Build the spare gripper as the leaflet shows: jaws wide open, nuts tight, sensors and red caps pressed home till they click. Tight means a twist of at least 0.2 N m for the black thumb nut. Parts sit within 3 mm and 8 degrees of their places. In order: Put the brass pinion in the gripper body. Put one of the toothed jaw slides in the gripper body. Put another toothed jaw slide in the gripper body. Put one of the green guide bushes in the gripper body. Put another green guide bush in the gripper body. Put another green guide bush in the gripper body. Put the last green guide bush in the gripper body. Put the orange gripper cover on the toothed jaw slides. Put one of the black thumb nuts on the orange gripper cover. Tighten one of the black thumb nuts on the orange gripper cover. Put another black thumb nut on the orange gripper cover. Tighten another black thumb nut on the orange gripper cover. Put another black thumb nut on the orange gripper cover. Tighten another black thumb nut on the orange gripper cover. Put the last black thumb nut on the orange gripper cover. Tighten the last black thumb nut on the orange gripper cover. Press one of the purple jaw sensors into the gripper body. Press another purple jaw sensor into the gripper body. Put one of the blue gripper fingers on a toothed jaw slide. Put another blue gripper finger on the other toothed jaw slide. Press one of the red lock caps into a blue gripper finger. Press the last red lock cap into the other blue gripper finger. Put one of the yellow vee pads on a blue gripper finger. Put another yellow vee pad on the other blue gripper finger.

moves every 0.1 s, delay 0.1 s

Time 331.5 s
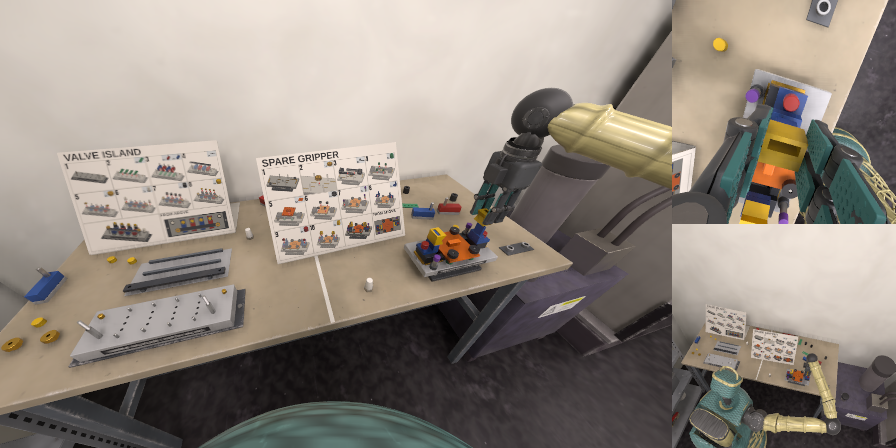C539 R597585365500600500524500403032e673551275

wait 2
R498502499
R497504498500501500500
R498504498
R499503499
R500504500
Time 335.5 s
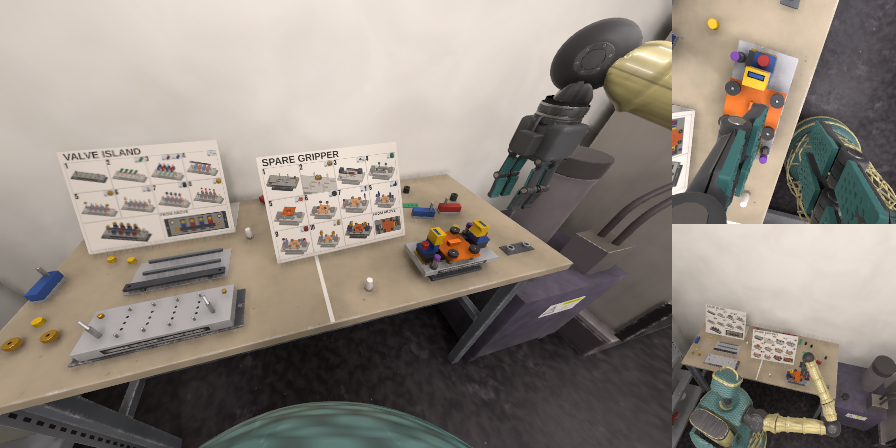C539 R592563350500600501523501403040e673545270

hold
hold
hold
hold
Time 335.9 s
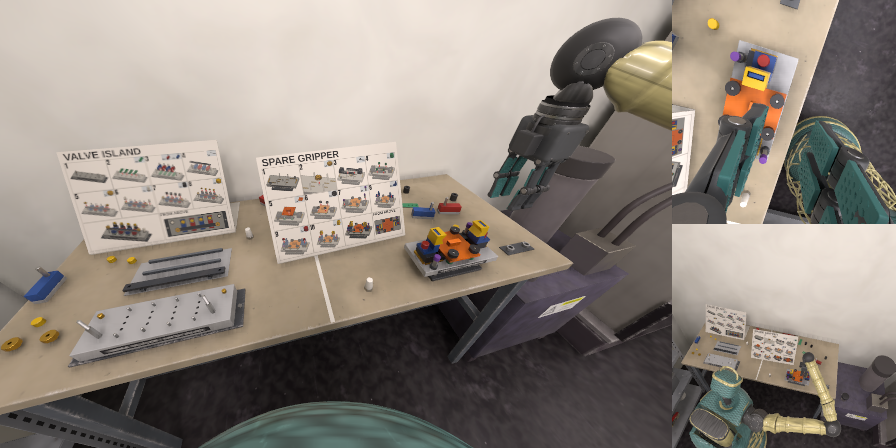C539 R592563350500600501523501403040e673545270

done
